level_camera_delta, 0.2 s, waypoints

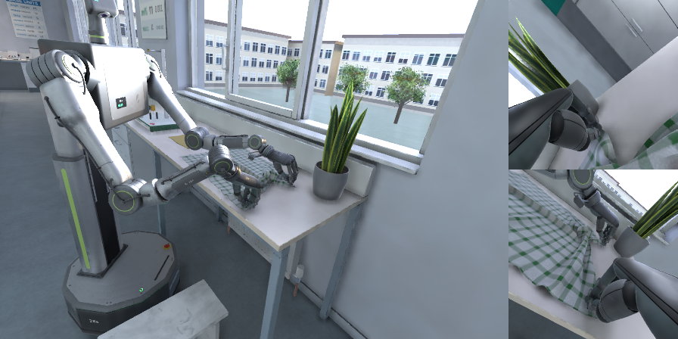R 4 513 817, 4 100 3, 79 -5 61, 0, tips 17 53 146, 25 60 150, 7 58 148, -15 57 144, -33 60 130. L 212 503 1018, 44 88 -16, -71 45 54, 0, tips 18 -56 146, 27 -64 150, 6 -58 149, -15 -57 145, -33 -60 130. Camera 1380, 4 41 91, 100 -9 0

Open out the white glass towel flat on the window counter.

R499503500500500501500t506535481i498477489m499490495r500500500l500500500 L500502500t504468482i496522490m500510494r500500500l500500500
